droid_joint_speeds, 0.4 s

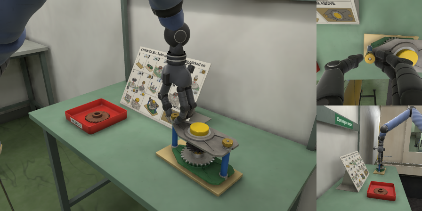R joints 26 135 -51 129 -52 20 -120, 298 -716 155, 0 0 -100, -69 -73 0, 32, tips 0 -28 177, 15 26 178, -15 27 178. Torso joints 588. Base. Camera -477 -731 562, 90 8 -44, 9 -100 0

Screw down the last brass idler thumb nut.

[-0.11, 0.06, 0.00, 0.01, 0.11, 0.02, -1.54, 0.79, 0.000, 0.000, 0.000, 0.000, 0.000, 0.000, 0.000, 0.000, 0.000, 0.000, 0.000, 0.000, 0.000]
